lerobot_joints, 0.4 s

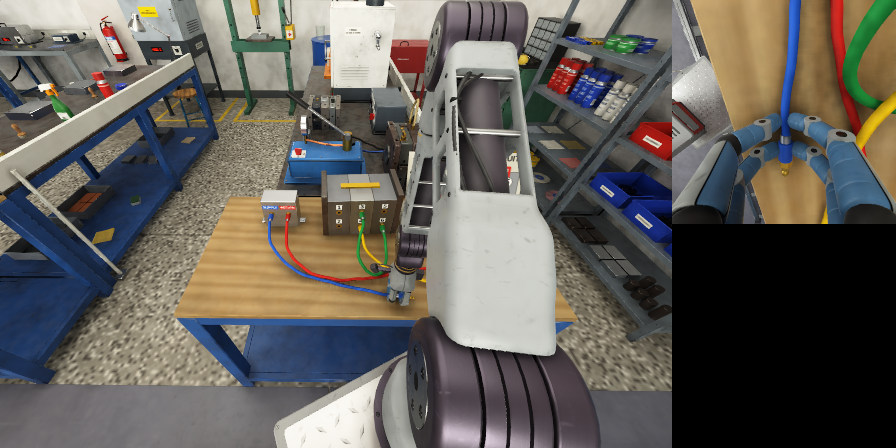R joints 32 55 135 0 -10 1, 461 -182 837, 0 0 -100, 84 -55 0, 5, tips 18 -9 148, 18 12 147, -18 15 146, -18 -12 146. Torso joints 572. Base. Head -25 45. Camera 176 156 1547, 64 -30 -71, -42 -91 0
{"j1.pos": 32.1, "j2.pos": 54.7, "j3.pos": 135.4, "j4.pos": -0.4, "j5.pos": -10.0, "j6.pos": 1.3, "grip.pos": 4, "thumb_x.pos": 18.0, "thumb_y.pos": -9.2, "thumb_z.pos": 147.7, "index_x.pos": 18.4, "index_y.pos": 11.9, "index_z.pos": 147.0, "middle_x.pos": -18.4, "middle_y.pos": 15.0, "middle_z.pos": 146.1, "ring_x.pos": -18.4, "ring_y.pos": -12.1, "ring_z.pos": 145.8, "t1.pos": 572.1, "forward.pos": 0.0, "left.pos": 0.0, "turn_left.pos": 0.0, "pan.pos": -25.0, "tilt.pos": 45.0}

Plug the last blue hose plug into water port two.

{"j1.pos": 31.2, "j2.pos": 44.1, "j3.pos": 138.6, "j4.pos": -1.5, "j5.pos": -2.6, "j6.pos": -9.6, "grip.pos": 0, "thumb_x.pos": 18.0, "thumb_y.pos": 20.0, "thumb_z.pos": 130.1, "index_x.pos": 18.4, "index_y.pos": -26.1, "index_z.pos": 123.1, "middle_x.pos": -18.4, "middle_y.pos": -20.9, "middle_z.pos": 125.5, "ring_x.pos": -18.4, "ring_y.pos": 22.0, "ring_z.pos": 125.3, "t1.pos": 572.2, "forward.pos": 0.0, "left.pos": 0.0, "turn_left.pos": 0.0, "pan.pos": -25.2, "tilt.pos": 45.0}
